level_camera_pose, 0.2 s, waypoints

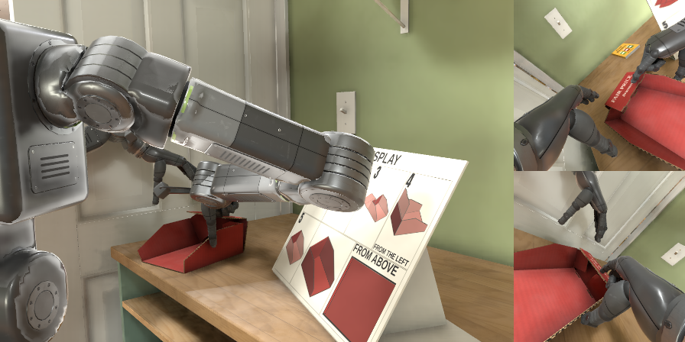R -102 262 1118, 1 88 47, 1 -47 88, 63, tips 18 -8 123, 16 97 126, 6 44 74, -10 40 66, -22 39 59. L -204 210 1246, 17 98 -3, -94 16 -32, 96, tips 15 12 123, 21 -106 124, 4 -106 125, -12 -107 122, -28 -104 102. Base. Camera 1202, 0 13 99, 100 3 0
R475566529501588547501453588063t500500500i500500500m500500500r500500500l500500500 L449553561517598497406516468096t500500500i500500500m500500500r500500500l500500500 B500500500

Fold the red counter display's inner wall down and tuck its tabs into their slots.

R475566530501589546502454589060t501500500i500494501l500500499 L454557566513599494404511473096
